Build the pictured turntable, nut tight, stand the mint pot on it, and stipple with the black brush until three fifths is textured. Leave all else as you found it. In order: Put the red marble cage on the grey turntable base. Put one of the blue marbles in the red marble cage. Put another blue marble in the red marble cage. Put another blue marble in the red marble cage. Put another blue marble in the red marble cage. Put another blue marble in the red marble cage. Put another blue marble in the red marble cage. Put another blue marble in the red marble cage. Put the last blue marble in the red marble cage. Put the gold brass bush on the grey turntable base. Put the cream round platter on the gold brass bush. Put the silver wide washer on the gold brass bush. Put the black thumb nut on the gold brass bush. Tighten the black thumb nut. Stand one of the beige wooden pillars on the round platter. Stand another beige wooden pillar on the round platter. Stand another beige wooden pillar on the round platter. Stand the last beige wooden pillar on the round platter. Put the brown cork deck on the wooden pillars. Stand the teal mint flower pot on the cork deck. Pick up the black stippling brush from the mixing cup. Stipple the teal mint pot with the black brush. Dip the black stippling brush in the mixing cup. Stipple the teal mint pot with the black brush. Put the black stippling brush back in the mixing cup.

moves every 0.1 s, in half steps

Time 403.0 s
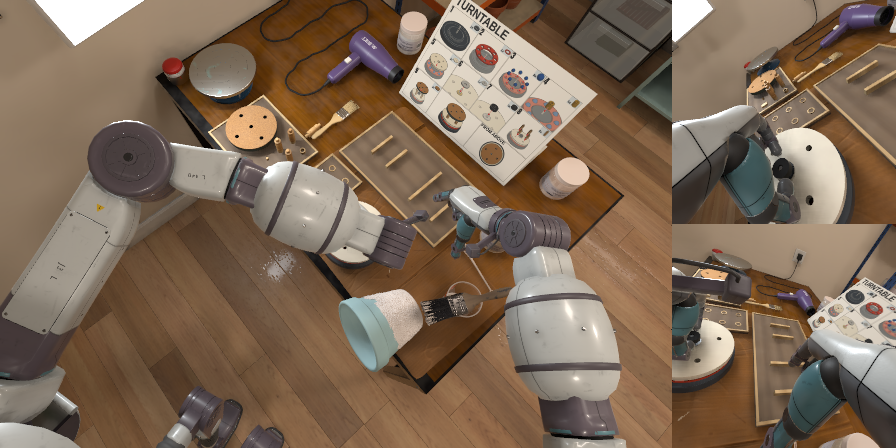C570 R560704328483598496479500598085t521486652i521630653m509554593e571643193 L504718329500600500567500425023t525472633i525411635m509446592e416628327

hold
L500500500500500500500
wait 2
Lt499497500i500503500
Lt500496500i501505500
Lt500496500
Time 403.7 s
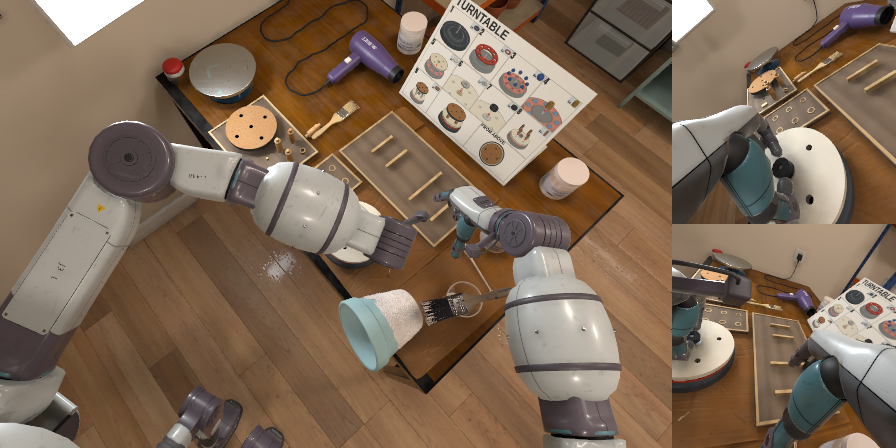C570 R559704328483598496479500598085t521486652i521630653m509554593e571643193 L504718329500600500567500425020t524470633i525414635m509446592e416628327

Lt500497500i500505500
Lt500498500i500504500
Lt500498500i501504500
Lt500501500i501505500
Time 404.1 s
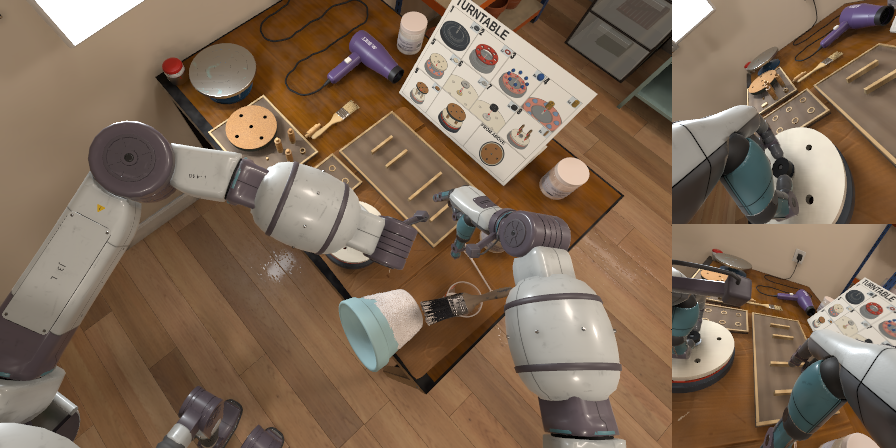C570 R559704328483598496479500598085t521486652i521630653m509554593e571643193 L504718329500600500567500425014t524467633i526419635m509446592e416628327

Lt500503500
L500500502500508500500t500499499i500501499
L500500500500522500500t500494498i500504498m500500497
L500500500500542500500t501490497i501507496m500501496
